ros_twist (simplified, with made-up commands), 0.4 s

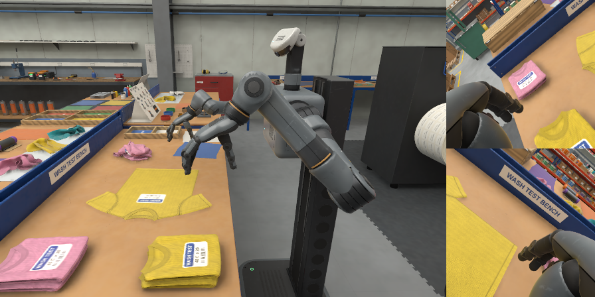R 517 -207 182, 0 0 -100, 100 -8 0, 96, tips 17 -9 123, 29 104 124, 6 103 124, -18 103 121. L 374 446 326, -1 0 -100, -100 1 1, 96, tips 17 10 123, 29 -104 124, 6 -103 125, -18 -103 121. Base. Camera 375 1086 606, -5 -94 -35, -100 5 1

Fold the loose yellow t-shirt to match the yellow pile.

right_twist: {linear: {x: 0.000, y: -0.001, z: -0.017}, angular: {x: 0.00, y: 0.00, z: 0.00}}
right_gripper: {position: 0.085}
right_thumb: {thumb_x: 0.000, thumb_y: 0.013, thumb_z: 0.003}
right_index: {index_x: -0.001, index_y: -0.008, index_z: 0.002}
right_middle: {middle_x: 0.000, middle_y: -0.003, middle_z: 0.000}
right_ring: {ring_x: 0.001, ring_y: -0.011, ring_z: 0.000}
left_twist: {linear: {x: 0.113, y: -0.181, z: -0.066}, angular: {x: 0.00, y: 0.00, z: -0.06}}
left_gripper: {position: 0.087}
left_thumb: {thumb_x: 0.000, thumb_y: -0.013, thumb_z: 0.002}
left_index: {index_x: -0.001, index_y: 0.006, index_z: 0.000}
left_middle: {middle_x: 0.000, middle_y: 0.002, middle_z: 0.000}
left_ring: {ring_x: 0.001, ring_y: 0.009, ring_z: 0.000}
cmd_vel: {linear: {x: 0.000, y: 0.000}, angular: {z: 0.000}}
